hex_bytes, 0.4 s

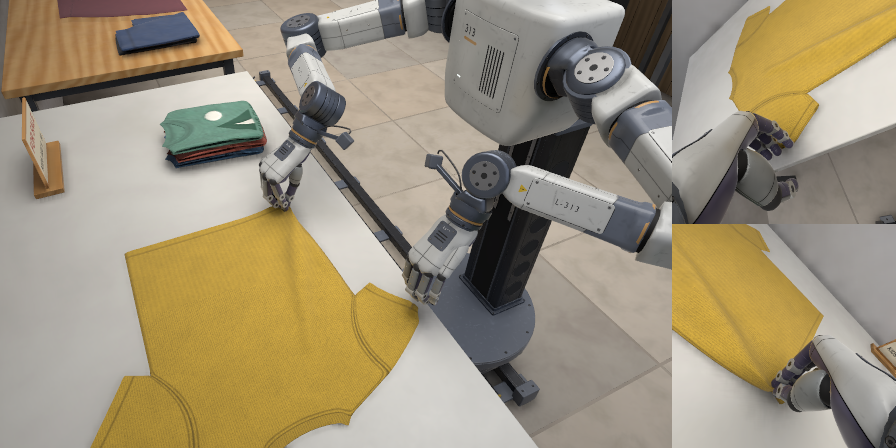R -108 653 786, -4 100 -3, -80 -5 -60, 0, tips 14 42 124, 22 49 125, 6 50 126, -12 47 122, -28 49 109. L 164 639 561, 13 99 9, 81 -16 57, 39, tips 11 -19 123, 25 -73 127, 3 -73 126, -13 -73 122, -27 -74 109. Base. Camera 685, 0 67 74, 100 0 0

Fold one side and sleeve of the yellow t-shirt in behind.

800800800800800800FFF80080080080080080080080080080080080080080080081570B7938DE7E388797381E7F18077E98097F7800800800800800800800800800800800800
